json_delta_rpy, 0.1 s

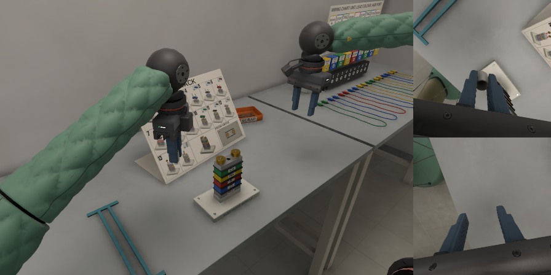R 631 7 221, 0 0 -100, 93 38 0, 46. L 520 428 201, 0 0 -100, 87 -49 0, 16. Camera -14 489 561, 83 -22 -51, -26 -96 -2

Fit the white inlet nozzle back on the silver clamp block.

{"left": {"position": {"x": 2.3, "y": -17.2, "z": 2.2}, "rotation": {"roll": 0.0, "pitch": 0.0, "yaw": 4.2}, "grip": 0.00}}
